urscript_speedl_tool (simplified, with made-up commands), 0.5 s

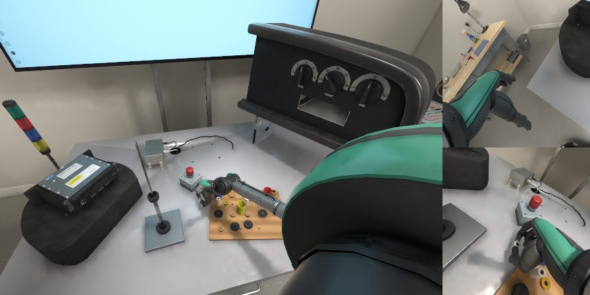R -84 693 515, -27 95 -13, -47 -1 88, 5, tips 18 32 106, 19 60 108, 6 44 64, -10 42 57, -22 41 52. L -506 469 58, 1 100 -1, 97 -1 -23, 96, tips 15 12 123, 21 -106 124, 4 -106 125, -13 -107 122, -28 -104 102. Base. Head -42 38. Camera 1487, 0 62 79, 100 0 0

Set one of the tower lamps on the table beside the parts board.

right: speedl(in_tool([-0.003, 0.000, 0.006, 0.00, 0.00, 0.00]), a=5)
right: rq_move(241)
right: set_thumb([-0.001, -0.005, 0.003])
right: set_index([-0.001, 0.010, 0.005])
right: set_middle([0.000, 0.000, 0.000])
right: set_ring([0.000, 0.000, 0.000])
right: set_little([0.000, 0.000, 0.000])
left: speedl(in_tool([0.000, 0.000, 0.000, 0.00, 0.00, 0.00]), a=5)
left: rq_move(0)
left: set_thumb([0.000, 0.000, 0.000])
left: set_index([0.000, 0.000, 0.000])
left: set_middle([0.000, 0.000, 0.000])
left: set_ring([0.000, 0.000, 0.000])
left: set_little([0.000, 0.000, 0.000])
set_base([0.000, 0.000, 0.000])
set_head([0.00, 0.00])
